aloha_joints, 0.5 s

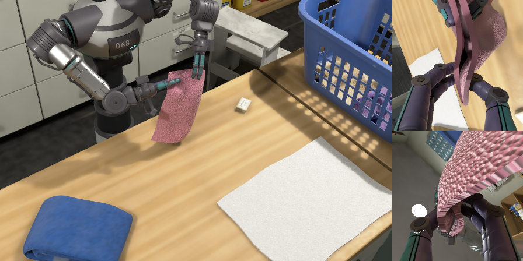R joints 130 24 26 94 82 -61 84, 415 -25 224, 25 96 13, -67 26 -69, 3, tips 0 -8 98, 8 7 98, -8 5 98. L joints 151 2 23 76 6 -46 -19, 435 30 235, 41 -42 -81, -71 41 -57, 2, tips 0 9 97, 8 -4 96, -8 -3 97. Torso joints 298. Camera 1234 -649 1076, -53 46 -71, 61 79 5
[2.629, 0.035, 0.409, 1.326, 0.096, -0.796, -0.336, 0.02, 0.000, 0.009, 0.097, 0.008, -0.004, 0.096, -0.008, -0.003, 0.097, 2.267, 0.425, 0.449, 1.639, 1.438, -1.056, 1.466, 0.04, 0.000, -0.008, 0.098, 0.008, 0.007, 0.098, -0.008, 0.005, 0.098, 0.298]

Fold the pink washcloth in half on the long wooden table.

[2.330, -0.108, 0.372, 0.873, 0.085, -0.979, -0.284, 0.00, 0.000, -0.013, 0.084, 0.008, 0.012, 0.088, -0.008, 0.013, 0.088, 2.025, 0.358, 0.447, 1.250, 1.357, -1.201, 1.685, 0.00, 0.000, 0.016, 0.083, 0.008, -0.012, 0.088, -0.008, -0.014, 0.088, 0.298]
